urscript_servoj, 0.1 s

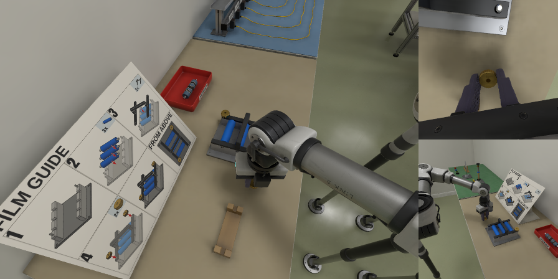R joints -93 106 97 128 81 75 -142, 569 186 44, 0 0 -100, -95 -31 0, 26. Torso joints 602. Base. Camera 590 429 576, 22 -52 -82, -94 -33 -4
servoj([-1.6149, 1.8548, 1.6980, 2.2352, 1.4188, 1.3016, -2.4704])
rq_move(194)
set_torso([0.602])
set_base([0.000, 0.000, 0.0000])

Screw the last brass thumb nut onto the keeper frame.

servoj([-1.6314, 1.8882, 1.6329, 2.2319, 1.3504, 1.3337, -2.4523])
rq_move(254)
set_base([0.000, 0.000, 0.0001])
